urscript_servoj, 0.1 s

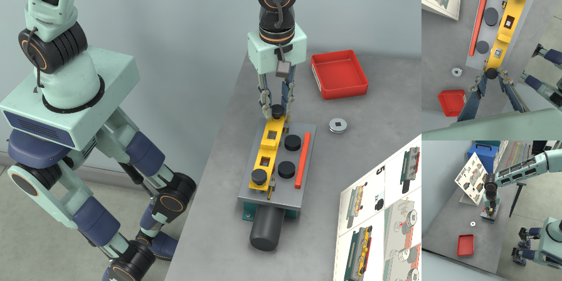R joints 12 25 29 99 -14 60 -112, 508 89 132, 0 0 -100, -72 -69 0, 28. Torso joints 330. Camera 772 -605 862, -36 57 -74, 89 44 -10
servoj([0.2081, 0.4310, 0.5040, 1.7270, -0.2385, 1.0440, -1.9603])
rq_move(203)
set_torso([0.330])

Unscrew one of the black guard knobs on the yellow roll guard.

servoj([0.2843, 0.4436, 0.6054, 1.7285, -0.2873, 1.0571, -2.3914])
rq_move(254)
